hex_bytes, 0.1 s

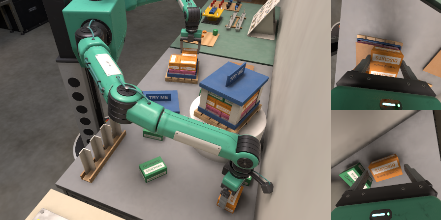R 219 731 427, -1 100 1, -66 0 -75, 106. L 142 665 1275, 0 100 1, 99 0 -15, 84. Base. Camera 778, 0 66 75, 100 0 0

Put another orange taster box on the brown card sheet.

8008008008008008000877FD80080D8008008004D9800800800
